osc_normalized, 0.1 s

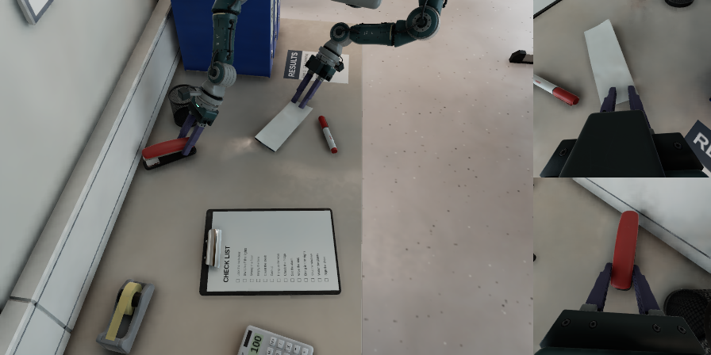R 484 -434 32, 46 -46 -76, -78 -61 -10, 36. L 253 -132 15, 54 -46 -70, -64 -76 0, 22. Camera 1210 -101 926, -59 -8 -81, -13 99 0

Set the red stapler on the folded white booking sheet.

[0.000, 0.000, 0.000, 0.000, 0.000, 0.000, 0.96, 0.000, 0.000, 0.000, 0.000, 0.000, 0.000, 0.46]
